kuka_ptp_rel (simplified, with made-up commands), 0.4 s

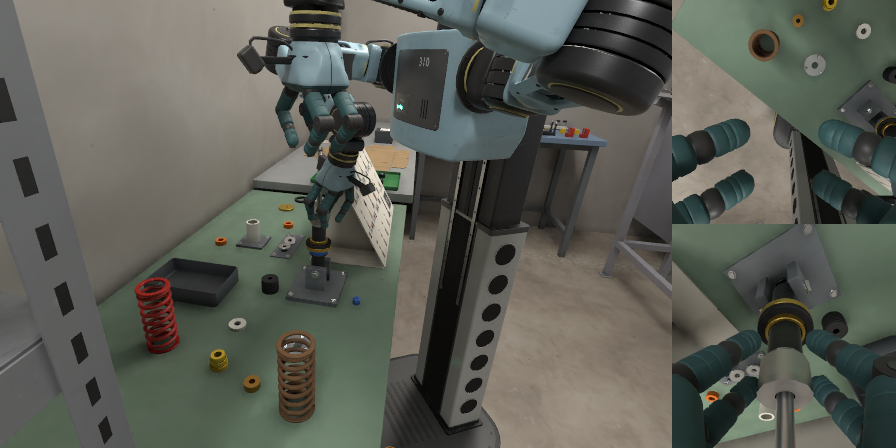R joints 98 3 -111 115 -94 84 -101, 305 2 195, 14 -23 -96, 85 53 0, 28, tips 19 -22 131, 19 22 131, -19 26 132, -19 -25 131. L joints 104 66 -83 117 -75 105 -25, 400 261 395, 0 0 -100, 20 -98 0, 37, tips 19 26 111, 19 -26 111, -19 -26 111, -19 26 111. Torso joints 745. Base. Camera 522 731 511, -29 -87 -40, -95 30 3

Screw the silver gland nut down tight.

R: PTP_REL {A1 -1.89, A2 2.07, A3 0.91, A4 -8.93, A5 9.46, A6 0.01, A7 28.86}
R: GRIP(28.4)
R: SET_middle({middle_x 0.0, middle_y -2.2, middle_z -1.0})
R: SET_ring({ring_x 0.0, ring_y 2.0, ring_z -1.0})
L: PTP_REL {A1 0.08, A2 0.05, A3 0.06, A4 0.23, A5 0.09, A6 0.03, A7 0.19}
L: GRIP(36.8)
